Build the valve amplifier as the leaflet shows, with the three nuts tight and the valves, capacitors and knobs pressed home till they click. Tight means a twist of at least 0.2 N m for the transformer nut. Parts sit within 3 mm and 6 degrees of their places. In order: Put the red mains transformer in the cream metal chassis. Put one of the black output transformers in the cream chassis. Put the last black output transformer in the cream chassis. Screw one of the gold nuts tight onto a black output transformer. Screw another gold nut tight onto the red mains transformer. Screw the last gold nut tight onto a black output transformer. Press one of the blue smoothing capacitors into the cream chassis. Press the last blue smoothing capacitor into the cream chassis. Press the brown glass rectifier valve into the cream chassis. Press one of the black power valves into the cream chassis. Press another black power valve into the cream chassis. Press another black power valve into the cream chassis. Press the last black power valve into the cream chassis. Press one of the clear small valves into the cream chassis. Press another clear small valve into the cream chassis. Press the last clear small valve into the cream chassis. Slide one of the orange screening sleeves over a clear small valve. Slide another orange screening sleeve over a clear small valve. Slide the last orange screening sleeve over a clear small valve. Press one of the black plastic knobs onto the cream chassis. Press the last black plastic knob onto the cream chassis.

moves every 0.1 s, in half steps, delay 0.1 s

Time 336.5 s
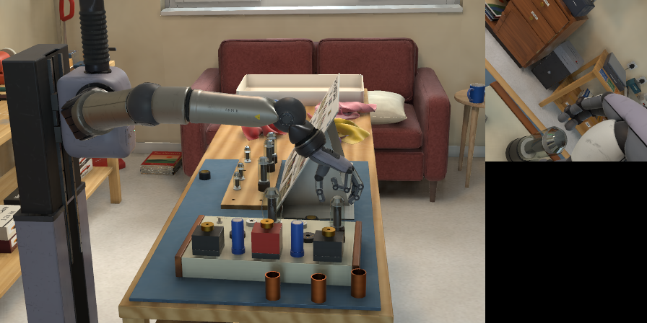C518 R544638616499600496599500488046t512510604i520569605m506568605r492534555e449593637

R463440597
R457472622e444454485
R456488631
R454494634
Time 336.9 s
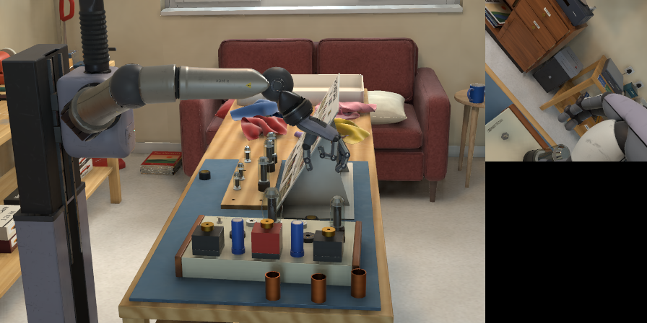C518 R538628632499600495599500488046t512510604i520569605m506568605r492534555e441583636

R453498636
R451498637503500501500
R451498637e487464517
R452500634e495466523
